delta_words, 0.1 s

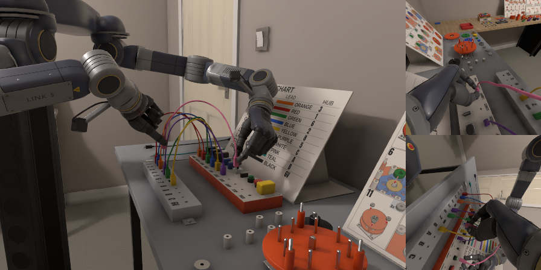R -101 177 722, 64 73 24, -36 0 93, 0, tips 15 36 124, 16 56 125, 7 45 63, -10 43 56, -22 42 51. L 88 216 713, -53 83 -19, -35 0 94, 0, tips 15 -36 124, 16 -57 125, 7 -45 62, -10 -43 56, -22 -42 51. Base. Camera 316, 0 22 98, 100 0 0

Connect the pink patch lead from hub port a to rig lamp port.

R right 6 down 15 near 6 tipaway 1 tipright 3t502513496i502487494m500500500r500500500l500500500 L left 2 down 19 near 2 tipaway 0 close 1t502487496i502512496m500500500r500501500l500500500 B500500500
